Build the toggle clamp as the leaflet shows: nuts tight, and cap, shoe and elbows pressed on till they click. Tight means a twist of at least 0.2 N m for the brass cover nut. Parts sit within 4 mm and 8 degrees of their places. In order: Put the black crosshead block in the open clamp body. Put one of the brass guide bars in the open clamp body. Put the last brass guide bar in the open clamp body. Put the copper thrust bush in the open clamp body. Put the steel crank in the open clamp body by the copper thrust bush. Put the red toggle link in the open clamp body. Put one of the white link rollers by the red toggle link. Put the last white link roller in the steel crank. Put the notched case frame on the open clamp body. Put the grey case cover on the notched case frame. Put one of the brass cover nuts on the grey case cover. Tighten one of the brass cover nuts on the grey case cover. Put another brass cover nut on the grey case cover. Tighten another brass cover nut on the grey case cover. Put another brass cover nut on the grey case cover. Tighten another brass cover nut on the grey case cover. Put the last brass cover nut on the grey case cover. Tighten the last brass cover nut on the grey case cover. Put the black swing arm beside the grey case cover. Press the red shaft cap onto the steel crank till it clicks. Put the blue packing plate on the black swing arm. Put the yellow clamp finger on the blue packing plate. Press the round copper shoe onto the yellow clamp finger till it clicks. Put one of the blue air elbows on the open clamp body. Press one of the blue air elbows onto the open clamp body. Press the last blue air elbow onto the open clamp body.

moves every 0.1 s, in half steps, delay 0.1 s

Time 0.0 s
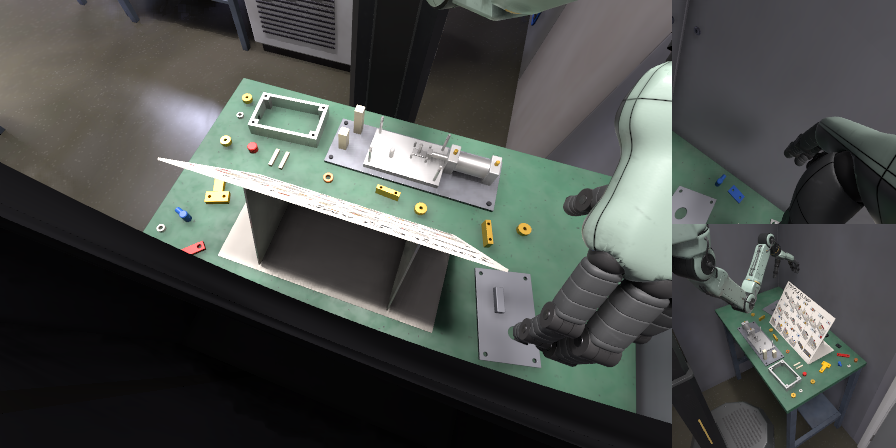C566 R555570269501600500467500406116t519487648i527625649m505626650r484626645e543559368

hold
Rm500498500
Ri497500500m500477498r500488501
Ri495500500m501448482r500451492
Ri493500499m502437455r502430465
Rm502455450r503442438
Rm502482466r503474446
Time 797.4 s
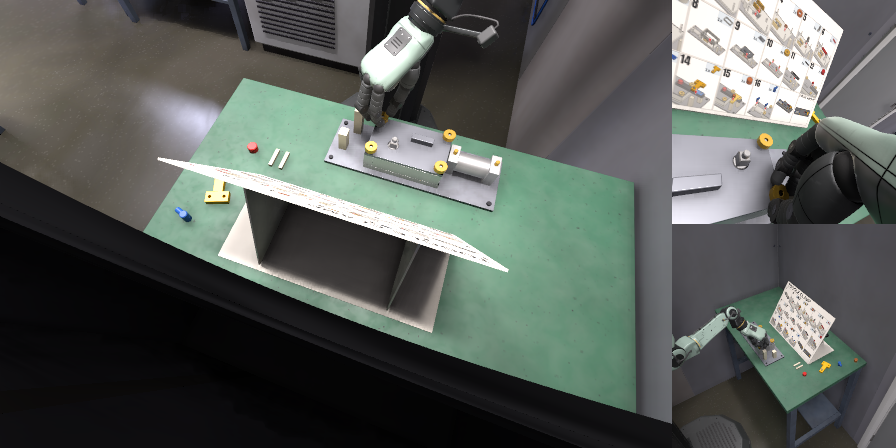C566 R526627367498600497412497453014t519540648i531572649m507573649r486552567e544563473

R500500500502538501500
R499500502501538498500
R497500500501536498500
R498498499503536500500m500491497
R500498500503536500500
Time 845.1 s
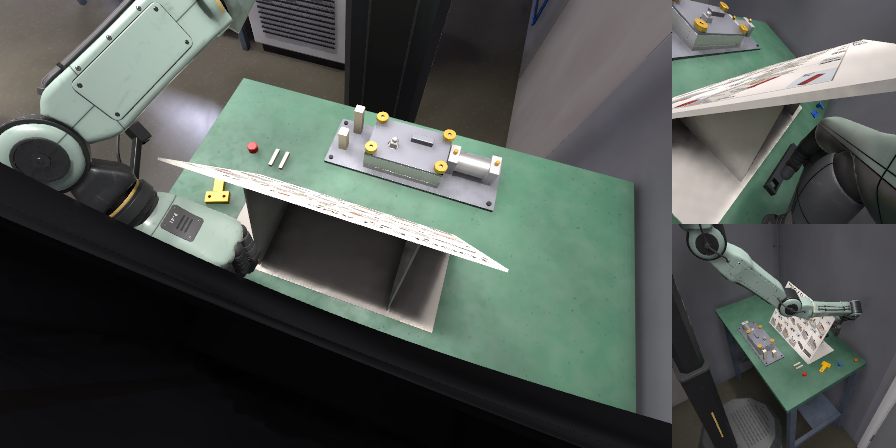C566 R455622288493599488597504476029t520523649i520589650m508552589r486548580e481538360

R528516483491484496500
R528516483491484496500
R529520484491486496500
R529518484491488496500
R532514487492490497500
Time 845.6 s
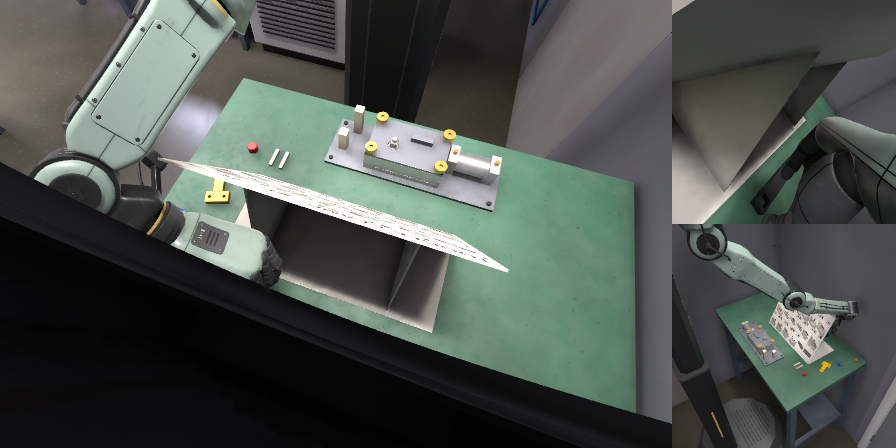C566 R464628282499598479600499492029t520523649i520589650m508552589r486548580e480532353

R534510485496492499500
R535510486497494500500
R535508486498494503500
R537508490500492507500
R537508490501492508500
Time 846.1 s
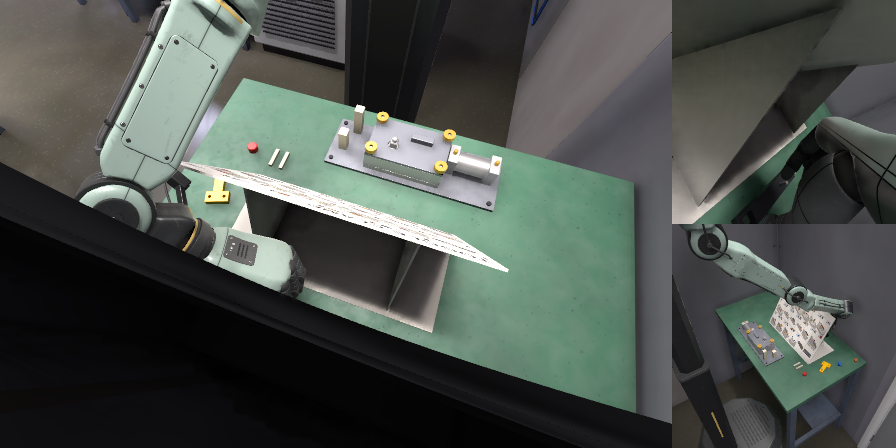C566 R474631278501597475600499500029t520523649i520589650m508552589r486548580e483531350

R539510491503494510500
R540508487502498511500
R536510485504502511500
R532508484506506509500
R524504485502508507500
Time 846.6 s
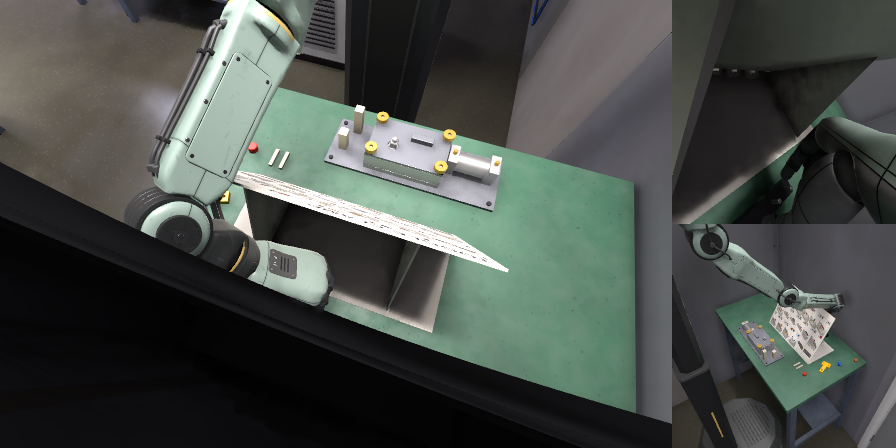C566 R484634275492597478600509504029t520523649i520589650m508552589r486548580e493536350

R514504491502506504500
R505502496500504503500
R501500498
hold
hold
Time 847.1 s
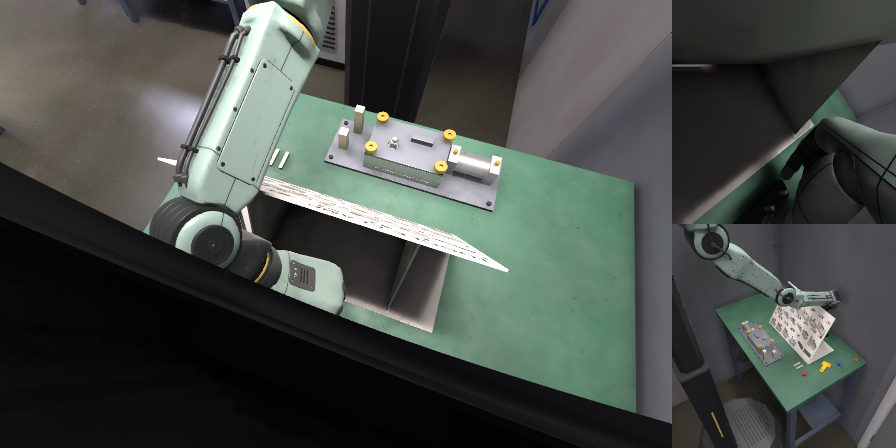C566 R487634273487597481599513499029t520523649i520589650m508552589r486548580e496538350

hold
hold
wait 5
R500500500501502498500
R501500498501504498500
R500500497501506498500
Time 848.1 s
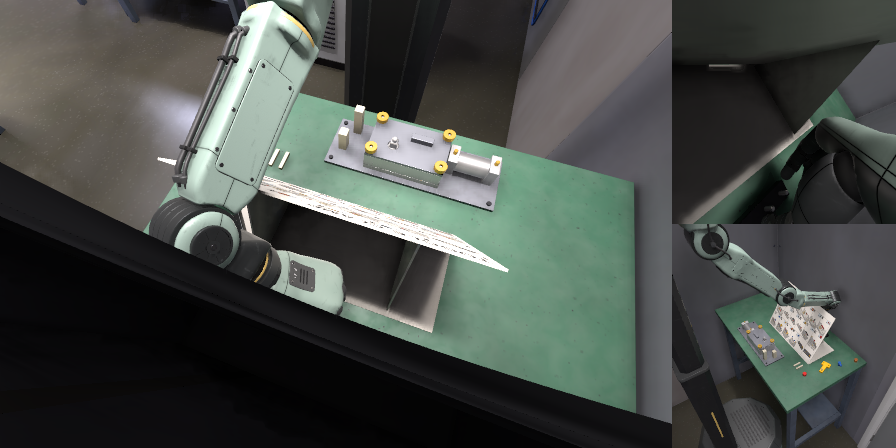C566 R487635273488597481599512498029t520523649i520589650m508552589r486548580e496537350

R499500494502510497500
R499500494502514497500
R501502496504514498500
R502504497504514498500
R501502496502514497500
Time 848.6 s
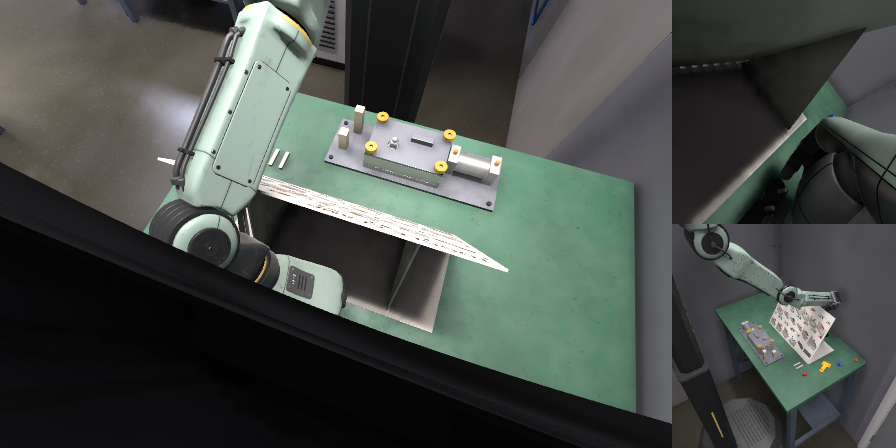C566 R488635271488598485599510487029t520523649i520589650m508552589r486548580e495536349

R501504496502512497500
R499502494502512497500
R499504494502514497500
R500506497505514496500
R501504496504514498500
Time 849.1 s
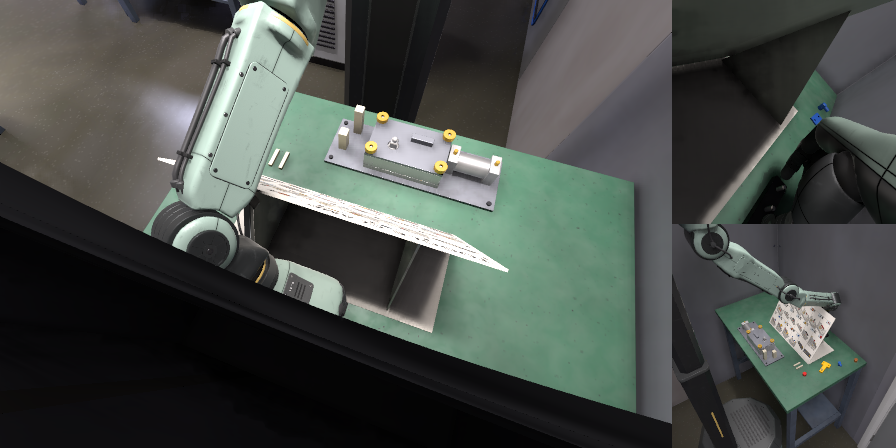C566 R488636271489599489597508476029t520523649i520589650m508552589r486548580e494535348

R501504496501512498500
R500506500501508498500
R498502499501504498500
hold
hold
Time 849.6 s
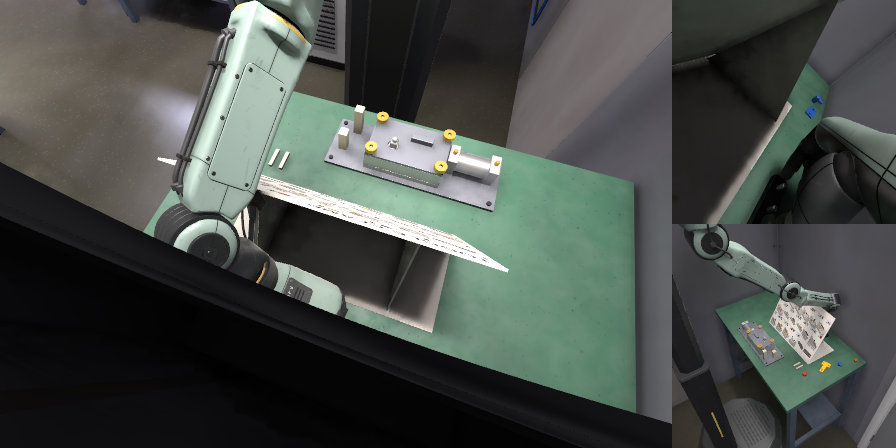C566 R488637270490599493594507467029t520523649i520589650m508552589r486548580e493532346

R500500500
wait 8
Rt500503500i500497500
R500500500500502497500t500504500r500500499
R500502500498502496500t501514498i501487498m500500497r500500497
R500502500498502496500t500501500i500499500m500500501r500500499
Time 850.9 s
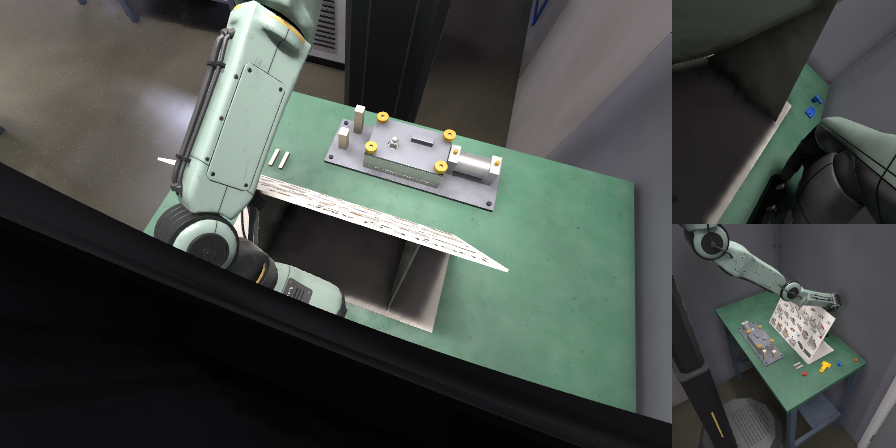C566 R488637270491599493594506467026t520525649i520588650m508552589r486548580e493532345

Rt500506499i500494499m500500499
Rt500496501i499504501m500500502r500500502
R500502500498500499500r500500501
Rt499495501
Rt500498500
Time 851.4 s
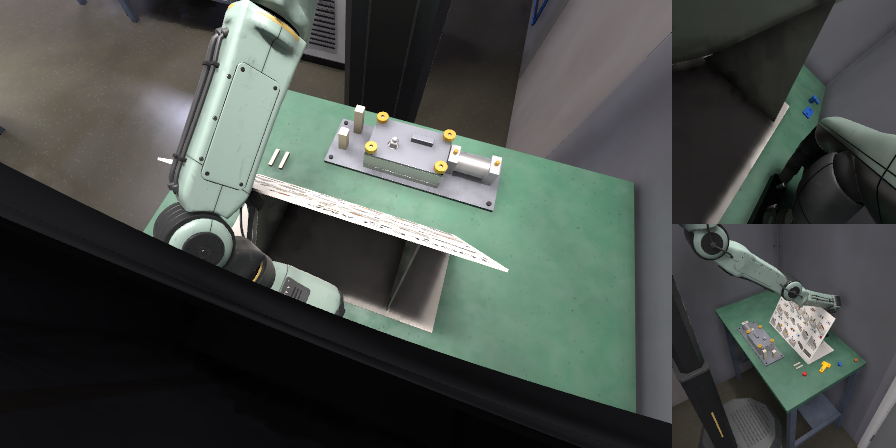C566 R488638270493599491594503466023t520527649i520585650m508552589r486548580e492531345

hold
Rt500501500
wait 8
R502502501
hold
R502504501
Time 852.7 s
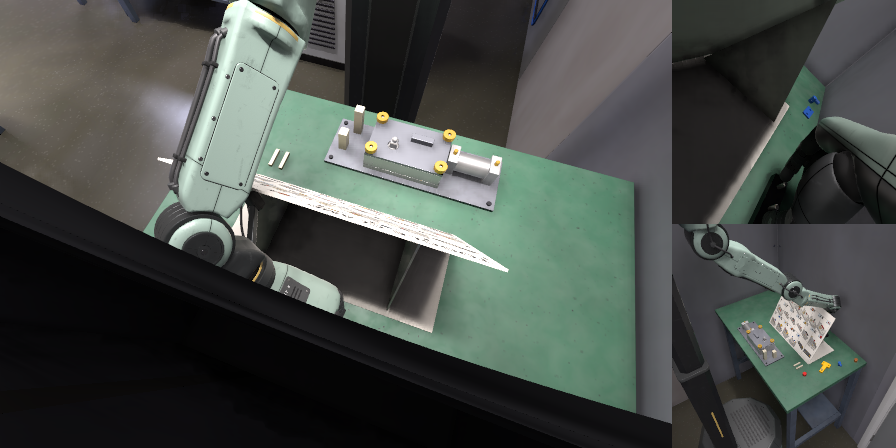C566 R488638270493599491594503466024t520526649i520586650m508552590r486548580e492531345

hold
hold
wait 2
Rt500504500i500496500
Rt500506500i500494500
hold
